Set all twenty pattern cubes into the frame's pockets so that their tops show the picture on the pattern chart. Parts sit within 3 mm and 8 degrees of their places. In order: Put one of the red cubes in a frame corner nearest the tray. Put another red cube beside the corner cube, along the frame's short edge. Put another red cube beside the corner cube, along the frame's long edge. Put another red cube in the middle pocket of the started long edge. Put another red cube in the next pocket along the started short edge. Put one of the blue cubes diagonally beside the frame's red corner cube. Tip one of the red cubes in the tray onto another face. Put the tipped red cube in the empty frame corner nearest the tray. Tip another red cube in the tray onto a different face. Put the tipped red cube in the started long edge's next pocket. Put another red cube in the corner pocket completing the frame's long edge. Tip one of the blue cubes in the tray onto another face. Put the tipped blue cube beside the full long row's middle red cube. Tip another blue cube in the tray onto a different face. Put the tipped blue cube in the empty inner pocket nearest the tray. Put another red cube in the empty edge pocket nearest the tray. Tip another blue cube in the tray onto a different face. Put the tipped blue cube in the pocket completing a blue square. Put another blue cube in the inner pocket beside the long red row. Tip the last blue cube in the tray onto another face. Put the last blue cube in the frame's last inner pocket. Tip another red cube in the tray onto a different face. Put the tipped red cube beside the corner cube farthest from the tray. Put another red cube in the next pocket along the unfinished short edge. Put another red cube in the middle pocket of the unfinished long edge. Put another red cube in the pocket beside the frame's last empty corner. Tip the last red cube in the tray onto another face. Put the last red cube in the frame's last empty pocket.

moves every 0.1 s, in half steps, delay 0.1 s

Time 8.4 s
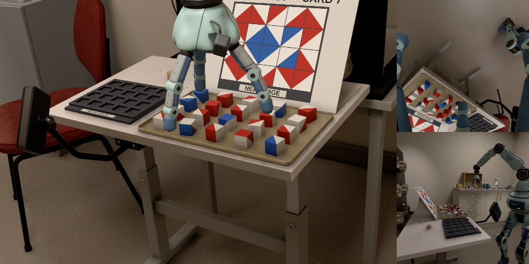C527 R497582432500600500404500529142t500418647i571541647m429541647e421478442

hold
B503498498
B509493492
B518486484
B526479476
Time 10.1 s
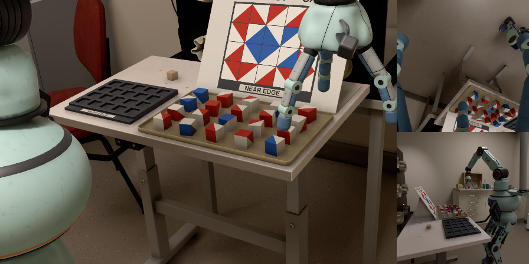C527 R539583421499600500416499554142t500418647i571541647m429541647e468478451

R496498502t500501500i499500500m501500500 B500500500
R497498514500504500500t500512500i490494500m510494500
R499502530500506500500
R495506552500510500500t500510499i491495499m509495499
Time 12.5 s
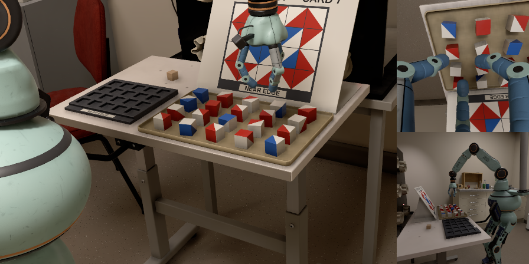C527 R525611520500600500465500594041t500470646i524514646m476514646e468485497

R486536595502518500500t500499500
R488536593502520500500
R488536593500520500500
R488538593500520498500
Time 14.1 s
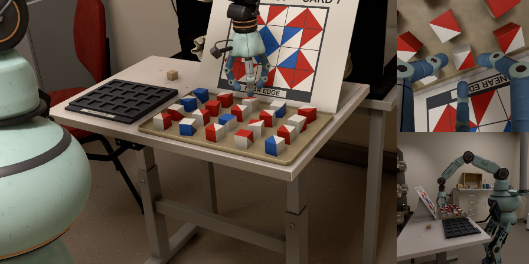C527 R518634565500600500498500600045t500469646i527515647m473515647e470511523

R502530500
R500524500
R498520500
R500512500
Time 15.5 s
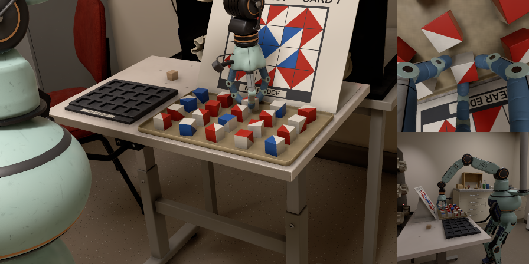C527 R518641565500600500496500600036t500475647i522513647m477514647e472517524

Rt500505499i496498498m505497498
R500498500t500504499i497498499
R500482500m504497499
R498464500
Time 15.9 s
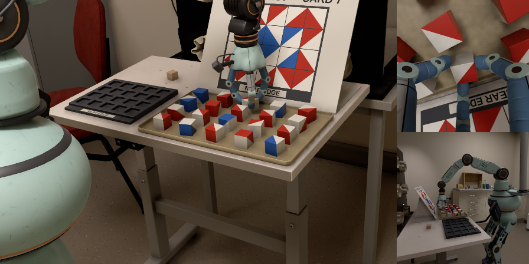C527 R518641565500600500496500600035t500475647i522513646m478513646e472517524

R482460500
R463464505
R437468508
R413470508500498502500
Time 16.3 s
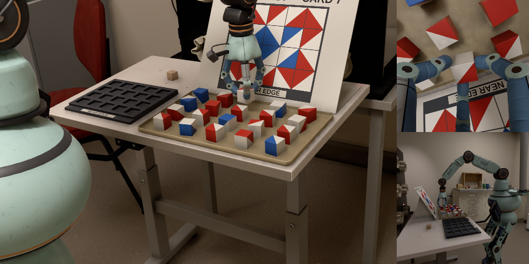C527 R515633565501600500496500600035t500475647i522513646m478513647e468509523

R395472511500496502500i496497499
R386476512m504496498
R380480513498494500500t500504498i496497498
R380484513500492500500m505496498
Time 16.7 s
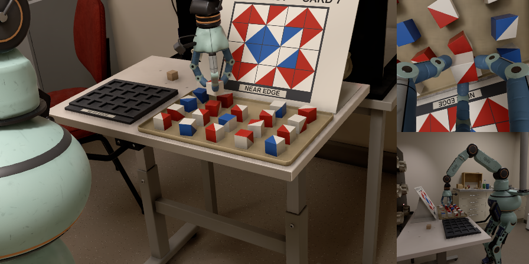C527 R493627567500600500495500600035t500475647i522513647m478513647e457497525

R382490514500492502500i496497498
R382494514500492502500t500505499
R385500512500490502500
R386506512500490502500
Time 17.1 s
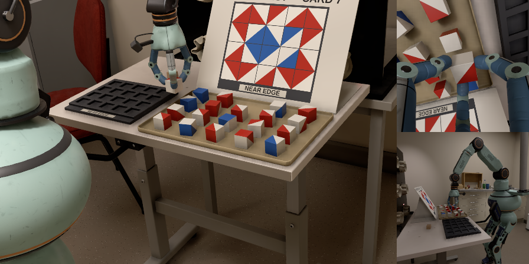C527 R467625570501600500488500599034t500474646i522512646m478513646e444489527

R399510511500490502500
R415514509500492502500
R439518507500494502500
R461520505
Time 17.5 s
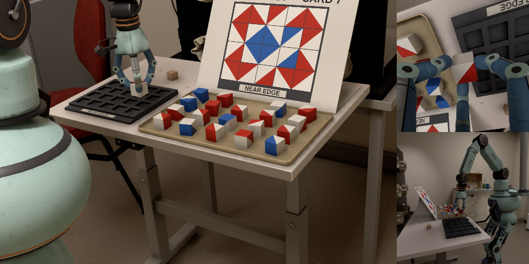C527 R445627572501600500481500598034t500475647i522512646m478513646e433488531

R482512502
hold
hold
hold
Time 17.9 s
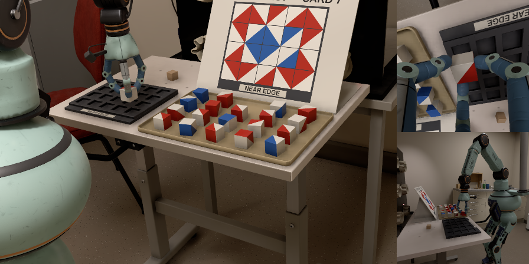C527 R440629573500600500480500598034t500475647i522512646m478513646e431489533

R504510498498496502500
R506520497496494502500
R504524498
R502524500500498500500
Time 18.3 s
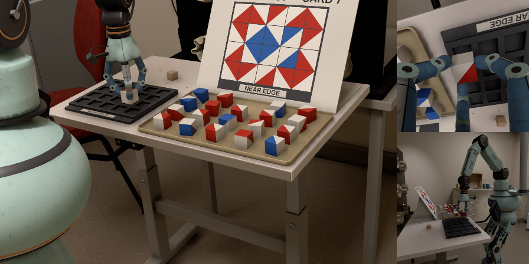C527 R441631572499600498478501598034t500475647i522512646m478513646e432491534

R500524500
R500520500
R500516500
R500514500
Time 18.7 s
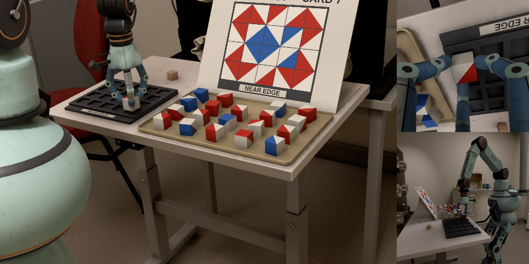C527 R441636572499600498477502597034t500475647i522512646m478513646e433495537

R500512500t500505498i497497499m504496498
R500510500
hold
hold
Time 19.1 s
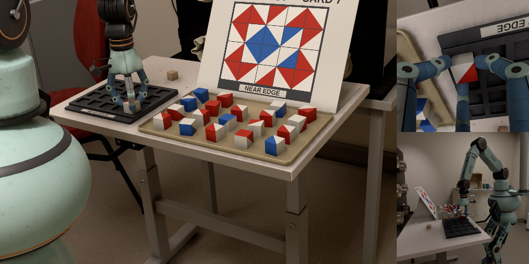C527 R441639572499600498477501597034t500475647i522512646m478513646e433497538

hold
R500500502t500502499i498498499m502498499
R500500504t500500501i499500500m501500500
Rt500498500i502501500m498501500
Rt500496500i504502500m496502500
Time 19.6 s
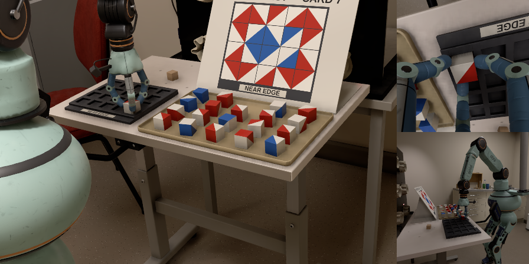C527 R441639573499600498477501597035t500474647i522512646m477513646e433497538

hold
Rm498501500
R500496500i501501500
R500478500
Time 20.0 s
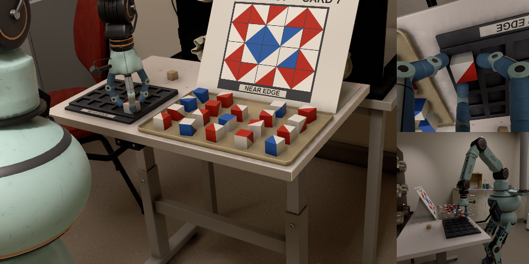C527 R441639573499600498477501597043t500470647i526514646m474515646e433497538

R502458498
R519460494
R539474487m499501500
R568484482
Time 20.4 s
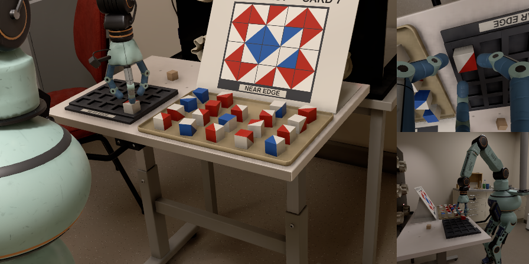C527 R442633572499600499477501597044t500470647i526515646m474515646e433492535

R593486474
R611488468500502498500
R622494465
R626500463
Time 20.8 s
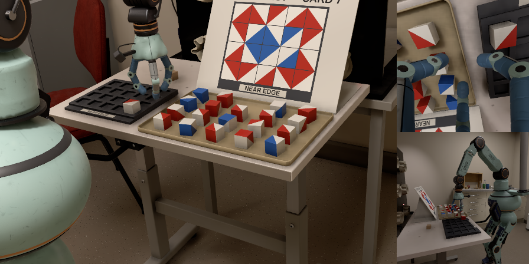C527 R461629567499600499478501597044t500470647i526515646m473515647e442491529

R628504463500498500500
R626508463
R626510463500498498500
R611514466500496496500
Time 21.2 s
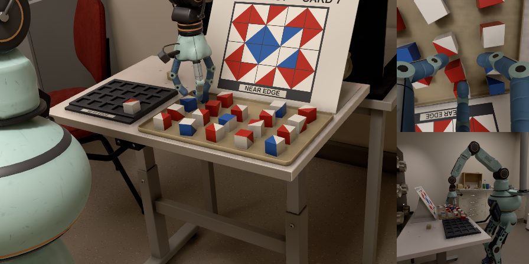C527 R488630559499600499477500597044t500470647i526515646m473516647e457495523

R593518472500496498500
R564518482500496498500
R541518490
R518512496
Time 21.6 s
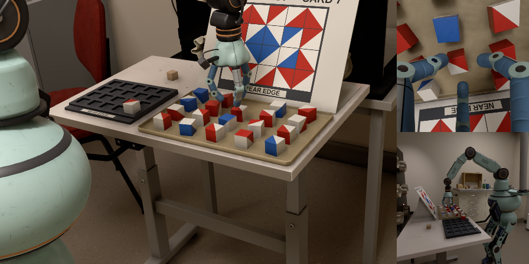C527 R509634553499600499474500597044t500470647i526515646m473516647e467502519

hold
hold
hold
R500514502
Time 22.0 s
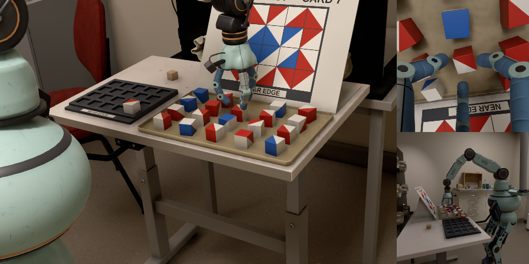C527 R511635553500600499474500597044t500470647i526515646m473516647e469504519

R500526502
R500530500
R500522500
R498512500
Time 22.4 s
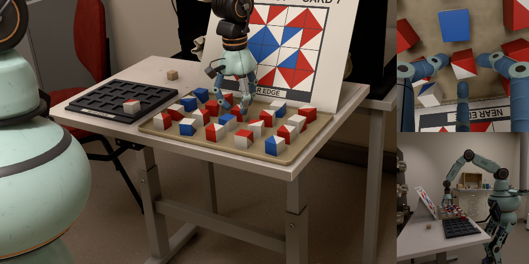C527 R511639553500600499474501597044t500470647i526515646m473516647e470507520

R500504500
hold
hold
Rt500506500i496498500m504498500
hold
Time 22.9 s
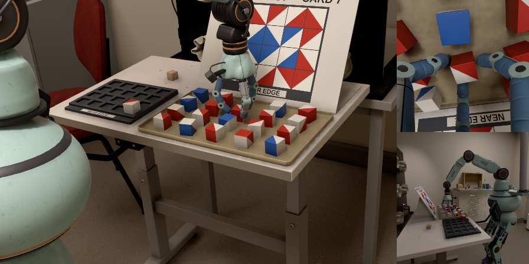C527 R511641553500600499474501597044t500470647i526515646m473516647e470508520

Rt500506500i496498500m504498500
Rt500506500i496498500m504497500
Rt500502499i498499499m502499499
Rt500505498i494496498m506496498
R500498500
R500482500
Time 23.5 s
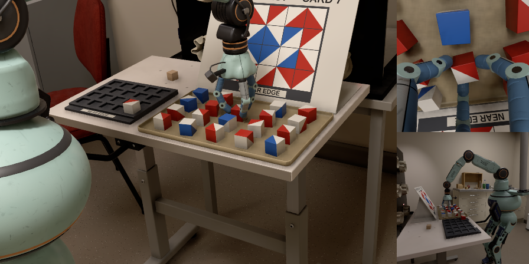C527 R511641553500600499474501597035t500476647i522513647m477514647e470508520

R496464502i495497498
R481460506502502500500
R464464517
R439466529500502500500
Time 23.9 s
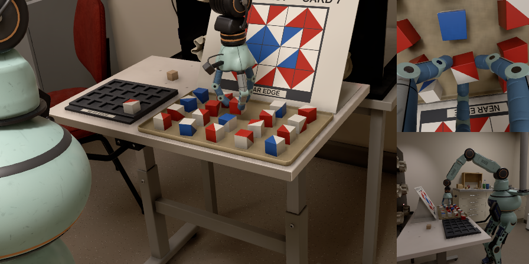C527 R509635553500600500475500597035t500476647i522513647m477514647e468503519

R416468539498504500500
R399472547
R389476552500504502500
R383482554500504502500
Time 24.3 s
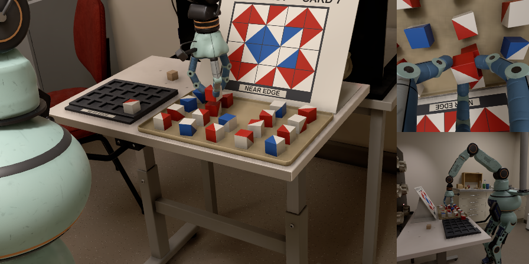C527 R493628561501600500477500597035t500476647i522513647m477514647e457495523

R385490552
R385498554500502502500
R387504552
R402510545
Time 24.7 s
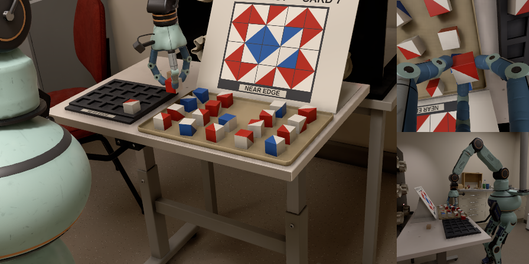C527 R467626573501600499479501598035t500476647i522513647m477514647e444491529

R418516537
R439520527
R462520517500502500500
R483514509
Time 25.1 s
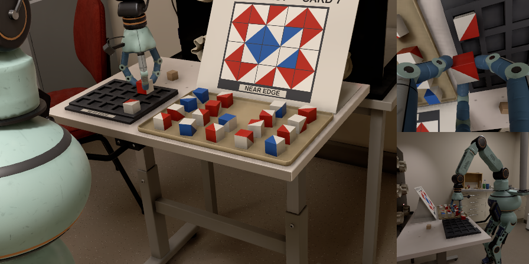C527 R449629581500600499479501598035t500476647i522513647m477514647e435493535

R496506502502500502500
hold
hold
R500514498502500500500
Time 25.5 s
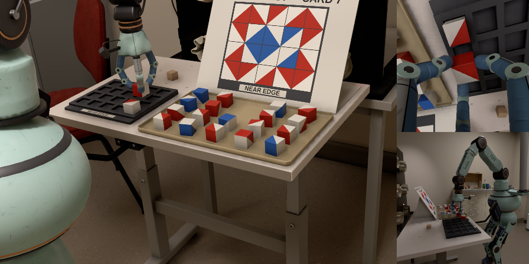C527 R447631582500600500480500598035t500476647i522513647m477514647e434495536

R500530498504502500500
R500530498
R500524498
R500516500
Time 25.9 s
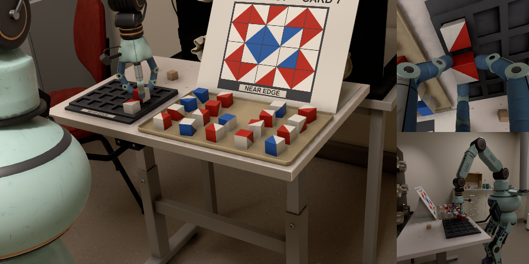C527 R447635581499600501481499598035t500476647i522513647m477514647e435497538

R500512500
R500512500
R500512500
hold
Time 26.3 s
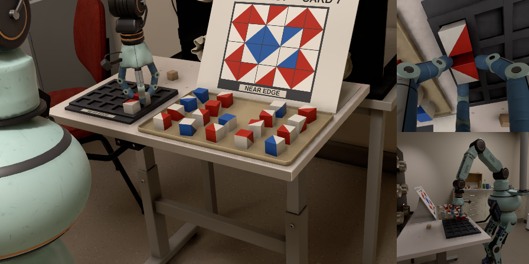C527 R447638581500600501481498598035t500476647i522513647m477514647e435500539

hold
hold
R500500502t500502499i498498499m503498499
R500500504t500499500i499500500m501500500
Rt500498500i502501500m498501500
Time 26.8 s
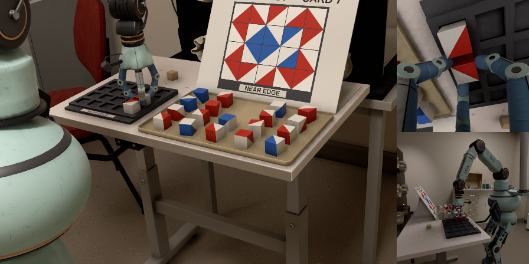C527 R447639582500600501481498598035t500476647i522513647m477514647e435500540

Rt500496500i504502500m496502500
Rt500496500i504502500m496503500
Rt500496500m498501500
R500496500
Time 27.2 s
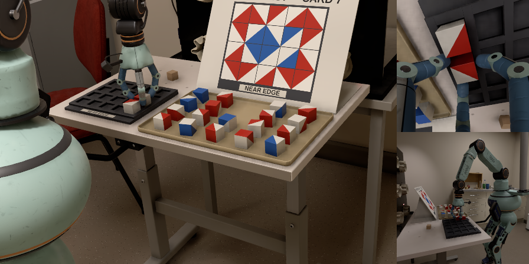C527 R447639582500600501481498598042t500472647i525515647m474515647e435500540

R500476500
R502458498
R517462491500508500500
R537478485500520500500
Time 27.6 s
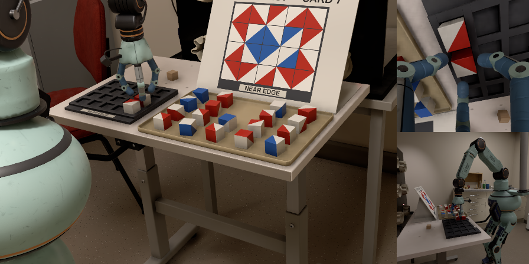C527 R447634582500600502481498598045t500469647i526515647m473516647e435497538

R564486478498534500500
R587488470498546500500
R604490463500554500500
R612492458500560500500
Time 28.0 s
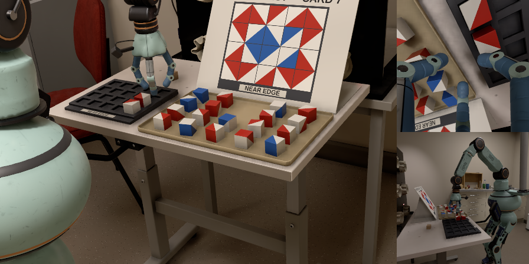C527 R460630577500600501505499600046t500469647i526515647m473516647e441494533

R616494456498562500500
R616496458500562500500
R616498456500560500500
R616500456498560500500
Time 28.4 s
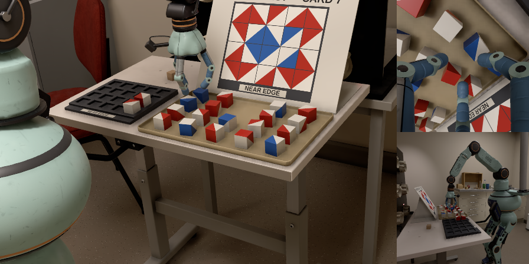C527 R485629568500600501549499587046t500469647i526515647m473516647e454496526

R618504456498560500500
R616504458500558498500
R618506456500556498500
R616506456500556500500
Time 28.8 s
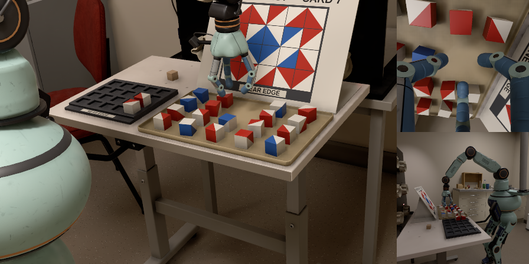C527 R510630559500600501582500557046t500469647i526515647m473516647e466502520

R616510456498556500500
R616512458498552498500
R602514463500544498500
R585514469500538498500
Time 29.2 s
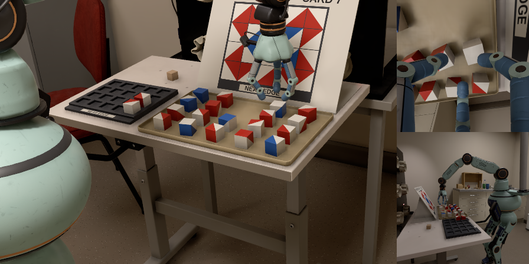C527 R536632550499600500598501520046t500469647i526515647m473516647e479514514

R562514477500528498500
R537514485500516498500
R517508493
R504502500500502498500
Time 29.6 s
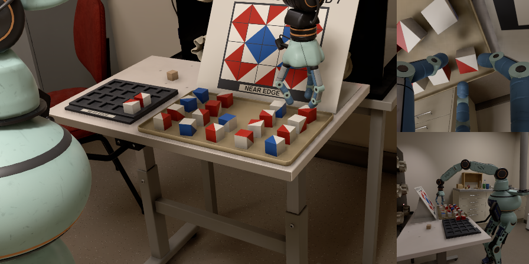C527 R550635544499600500600501498046t500469647i526515647m473516647e485525510

hold
R500500500
R500502500
R500514500
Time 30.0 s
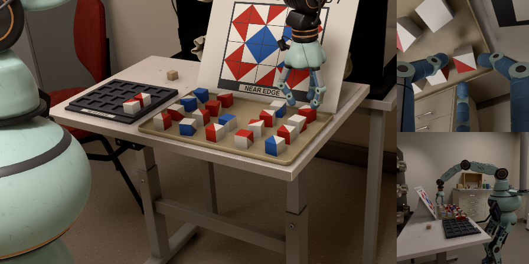C527 R550635544500600500600500497046t500469647i526515647m473516647e485525510

R500528502500502500500
R500530502
R502522500
R500512500
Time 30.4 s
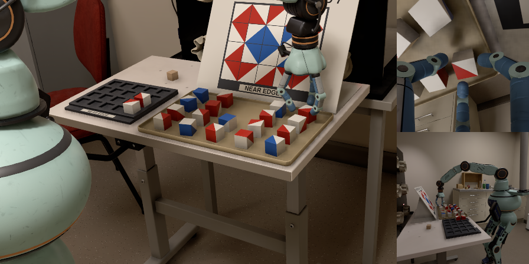C527 R550639544500600500600500496046t500469647i526515647m473516647e486529510

R500504500
hold
hold
Rt500506500i495497500m505497500
hold
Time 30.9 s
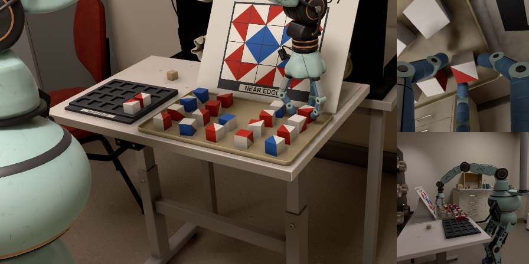C527 R550641544500600500600500496045t500469647i526515647m473516647e486530510

Rt500506500i495497500m505497500
Rt500506500i495497500m505497500
Rt500503499i497498499m503498499
Rt500506497i494496497m507496497
R500494500t500505497
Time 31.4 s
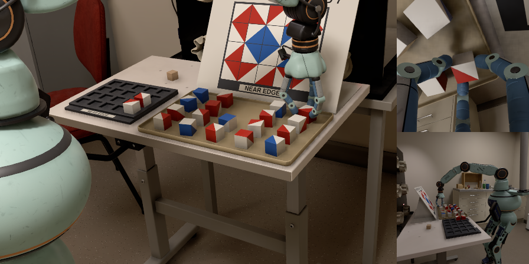C527 R550641544500600500600500496035t500475648i522513647m477513647e486530510

R500480500
R500464500m505497497
R500452500
R490452503500498500500
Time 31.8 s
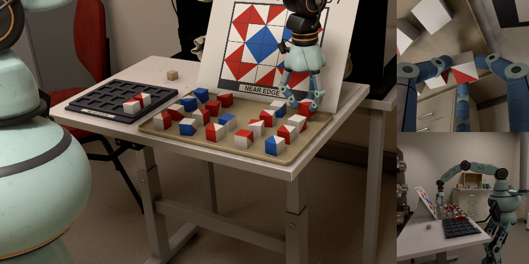C527 R550636544500600500600500496034t500475647i522513647m478513646e486527510

R473464508500492502500
R448474515500482502500
R424480523498472500500
R401482527498462500500
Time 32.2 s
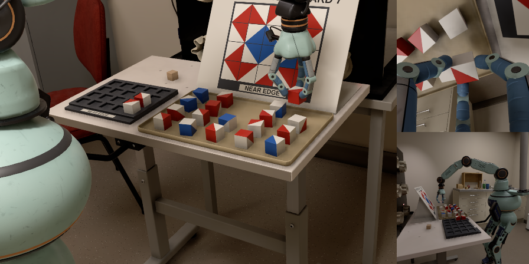C527 R543628547500600500600500506034t500475647i522513647m478513646e482517511

R387484532500456500500
R383488534500454502500
R378490535500452502500
R378492537500450502500
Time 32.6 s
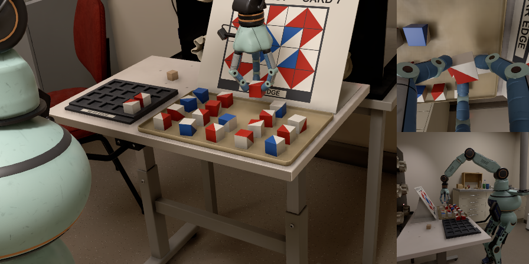C527 R518625553501600500593500538034t500475647i522513647m478513646e470502516

R378494535500450502500
R380496536500448502500
R380498536500446500500
R380500536500446500500
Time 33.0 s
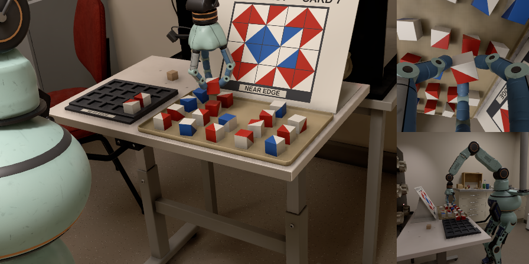C527 R492624561501600500571499570034t500475647i522513647m478513646e457493521

R381502534500446502500i494497498m505496499
R380504536500444502500
R380506536500444502500
R380508536500442502500
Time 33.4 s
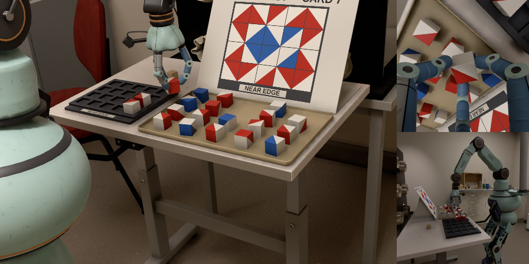C527 R466625569501600500536500593034t500475647i522513647m477513647e445489526

R380512536500442502500
R389514532500446500500
R401516527500454500500
R424518521500464502500
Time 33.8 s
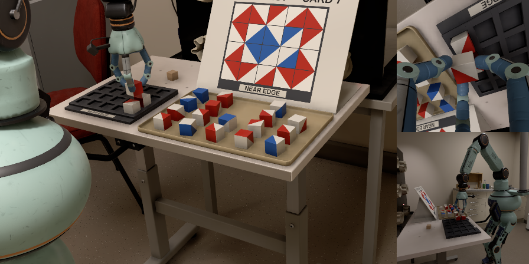C527 R441627576501600500495500600034t500475647i522513647m477513647e432489532

R450518516500476502500
R473514508500488502500
hold
hold
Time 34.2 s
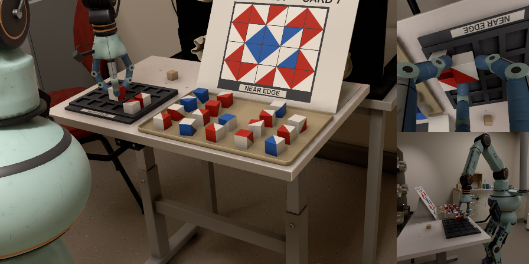C527 R431630579500600500480500598034t500475647i522513647m477513647e426491536

hold
R500516500500500500500
R500530500i495495498
R500532502
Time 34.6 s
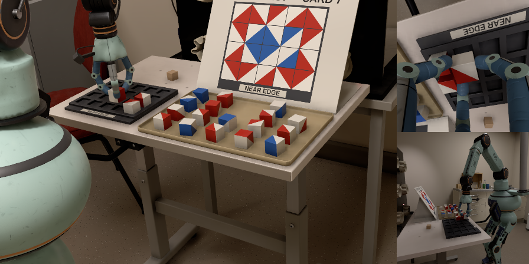C527 R431633578500600500480500598034t500475647i522513647m477513647e426492537

R502524502
R502516498
R500512498
R500512500
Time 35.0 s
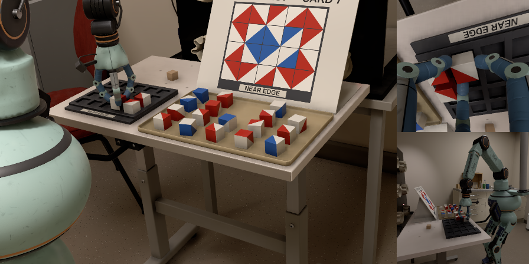C527 R431637578500600500480500598034t500475647i522513647m478513647e426496540

R500510500
R500506500
hold
hold
